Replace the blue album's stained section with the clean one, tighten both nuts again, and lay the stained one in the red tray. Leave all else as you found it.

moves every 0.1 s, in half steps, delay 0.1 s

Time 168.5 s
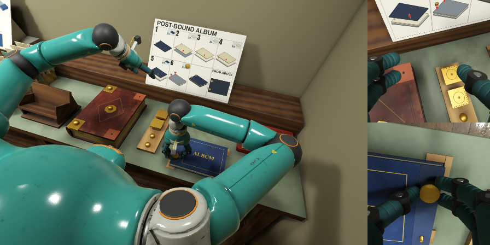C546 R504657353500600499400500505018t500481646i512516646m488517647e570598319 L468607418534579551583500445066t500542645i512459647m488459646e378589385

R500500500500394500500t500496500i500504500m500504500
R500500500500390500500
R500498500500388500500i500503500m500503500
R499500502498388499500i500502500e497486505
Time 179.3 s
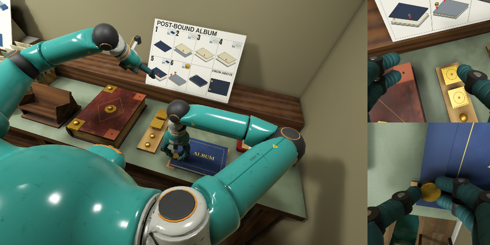C546 R503657354501600501596500473015t500483645i512516646m488516646e570593320 L468607418534579551583500445066t500542645i512459647m488459646e378589385

R500500500500610500500
R500500500501610503500e501502498
R501500498501610503500
R501498498500610500500
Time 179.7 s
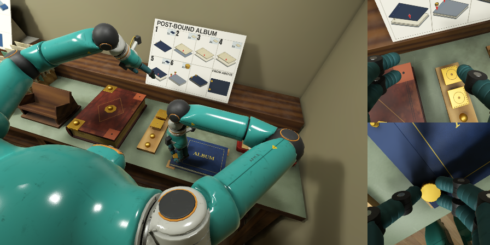C546 R504657354500600501546501411015t500483645i512516646m488516646e570595320 L468607418534579551583500445066t500542645i512459647m488459646e378589385

R501500498500610500500
R501500498499612502500
R501498498501612503500e501502498
R499500497500610500500
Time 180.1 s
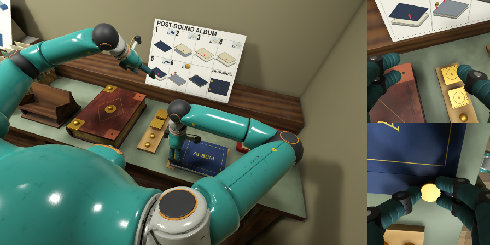C546 R504657354500600500475500403015t500483645i512516646m488516646e570596320 L468607418534579551583500445066t500542645i512459647m488459646e378589385

R498500499500610500500
R498498499499610502500
R499498497501610503500
R498500499502612501500e499504497
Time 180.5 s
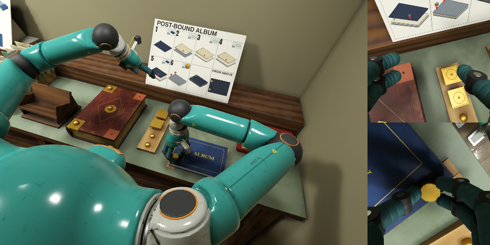C546 R504657354500600500412500452015t500483645i512515646m488516646e570598320 L468607418534579551583500445066t500542645i512459647m488459646e378589385

R498500499500604500500
R498498499500566500500
hold
hold
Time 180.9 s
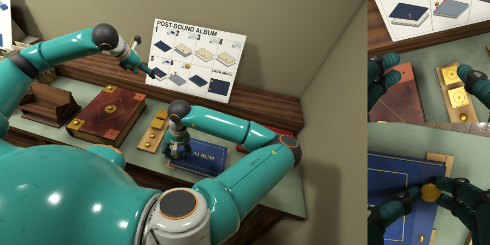C546 R504657354500600501401500510015t500483645i512515646m488516646e570599319 L468607418534579551583500445066t500542645i512459647m488459646e378589385

hold
hold
R498500499500502500500t500510496i500494498m500493497
R498500499500496500500t500503499i500498499m500497499
R500498500500456500500t500499500i500501500m500501500
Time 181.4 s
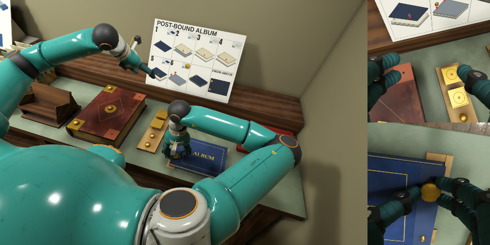C546 R504658354500600501401500511016t500483645i512515646m488516646e570599319 L468607418534579551583500445066t500542645i512459647m488459646e378589385

R499498502500414500500t500498500i500502500m500502500
R500500500500394500500t500497500i500503500m500504500
R500500500498390499500t500497500i500504500m500504500
R500500500499390497500i500503500e499486506
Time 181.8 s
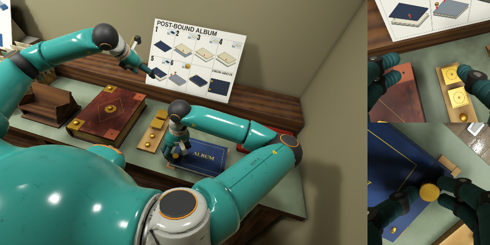C546 R504657354500600501413500450022t500480646i512518646m488519646e570598319 L468607418534579551583500445066t500542645i512459647m488459646e378589385

R499500502501390498500
R499500502500390500500t500499500i500501500m500501500
R500500500498388499500i500501500m500501500
R500500500499390497500t500499500
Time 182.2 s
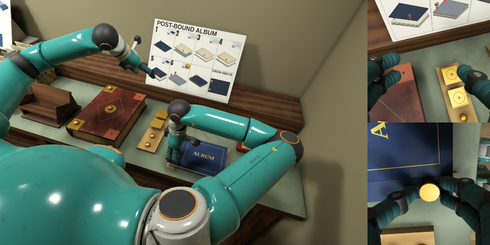C546 R504657354500600500477500403026t500478646i512521646m488521646e570596320 L468607418534579551583500445066t500542645i512459647m488459646e378589385

R497500501501390498500i500501501
R497500501500390500500
R500500500500388500500e500488500
R501500498500390500500
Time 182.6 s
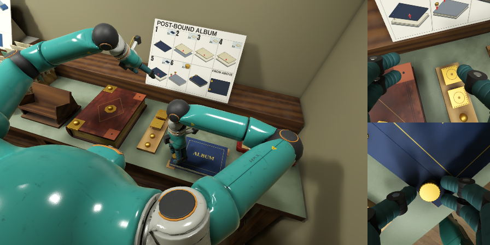C546 R503657354500600501565500424028t500477646i512522647m488522646e570595320 L468607418534579551583500445066t500542645i512459647m488459646e378589385

R499500497500390500500
R500500500499390497500
R500498500501390498500
R500500500500390500500
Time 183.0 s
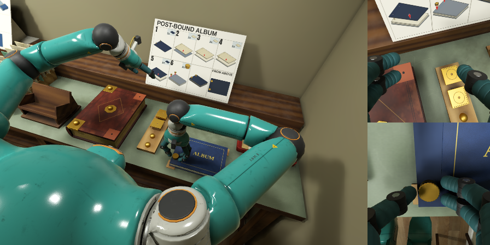C546 R503657354501600501600499495028t500477646i512522647m488522646e570593321 L468607418534579551583500445066t500542645i512459647m488459646e378589385

R501500498498390499500e500488500
R501500498499388497500
R500500500500388500500
R500500500500390500500
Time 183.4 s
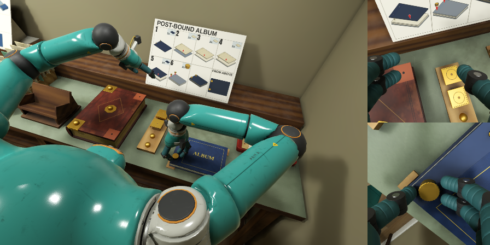C546 R503657353501600501578499563028t500477646i512522647m488522646e570592321 L468607418534579551583500445066t500542645i512459647m488459646e378589385

R503500499500390500500
R503500499501390498500
R500500500499390497500t500505500i500495500m500496500
R500500500498390499500t500506500i500494500m500495500e499488502
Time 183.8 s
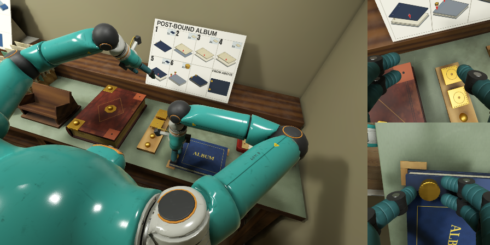C546 R504657353500600501507498600028t500477646i512522647m488522646e570591320 L468607418534579551583500445066t500542645i512459647m488459646e378589385

R500500500498390499500
R502500501500390500500t500506500i500494500m500495500
R502500501500396500500t500501499i500499499m500495500
R502500501500432500500t500503499i500498499m500499500
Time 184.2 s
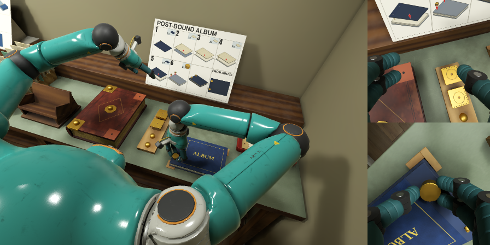C546 R504657353500600501433499574018t500482646i512517648m488517647e570590320 L468607418534579551583500445066t500542645i512459647m488459646e378589385

R500500500501480498500t500508497i500493497m500496498
R498500499500536500500t500514495i500488496m500493497
R498500499500580500500t500513495
R498500499500600500500t500513495m500492497e499500502
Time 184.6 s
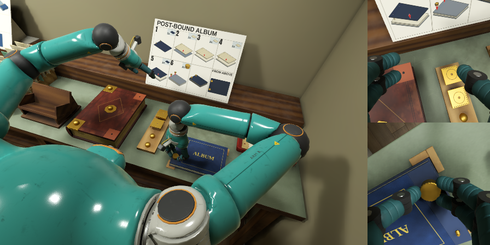C546 R504657353500600501433499574016t500483646i512516647m488516646e570590320 L468607418534579551583500445066t500542645i512459647m488459646e378589385

R497500501502602501500t500513495i500488496
R497500501501602503500t500515494i500487496m500490497
R500500500501602503500t500516493i500486495m500489496
R500498500499602502500
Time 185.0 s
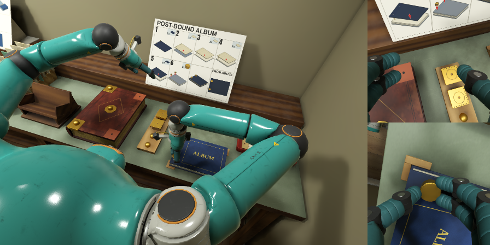C546 R504658353500600501502499600015t500483646i512516647m488515646e570591320 L468607418534579551583500445066t500542645i512459647m488459646e378589385

R499500502500602500500e498500504
R499500502500602500500
R500498500502602501500
R500500500502604501500
